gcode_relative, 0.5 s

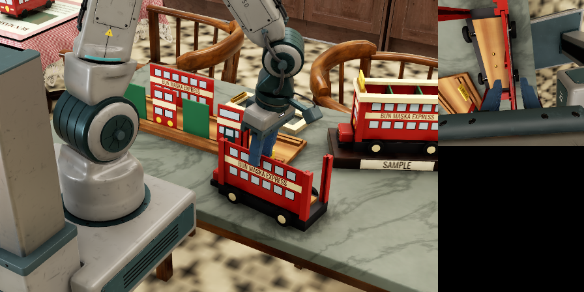R 289 -198 130, 3 17 -99, -99 14 0, 30. Base. Camera -647 -651 774, 74 43 -52, 51 -86 1

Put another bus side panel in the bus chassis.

G91 G1 X42.4 Y59.0 Z40.5 A0.2 B0.1 C1.0 S32.4
